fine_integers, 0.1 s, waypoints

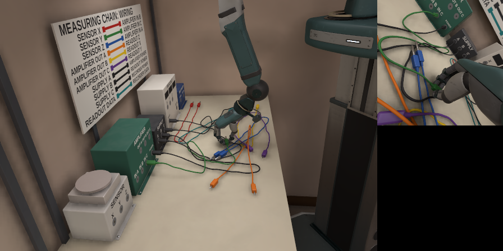R 358 -217 15, -6 -12 -99, 89 -45 0, 8, tips 12 34 124, 23 57 124, 6 58 125. Base. Camera 780 656 567, -27 -86 -44, -94 34 -9
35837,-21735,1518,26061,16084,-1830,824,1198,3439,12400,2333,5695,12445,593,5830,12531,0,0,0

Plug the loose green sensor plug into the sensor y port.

35861,-21772,1439,26002,15988,-1880,0,1722,5640,11599,2145,4850,12104,588,4617,11926,45,0,-3
